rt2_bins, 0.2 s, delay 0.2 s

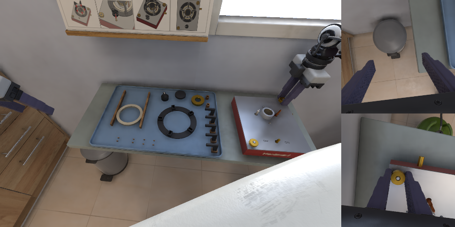R 385 -612 69, 0 -1 -100, -92 39 0, 27. L 590 286 144, 28 -13 -95, -44 -90 0, 93. Base. Head -20 52. Camera 140 -26 524, 58 -21 -79, -34 -94 0

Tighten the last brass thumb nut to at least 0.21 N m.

0 128 128 128 128 129 58 213 128 128 128 128 128 128 69 128 128 128 128 128
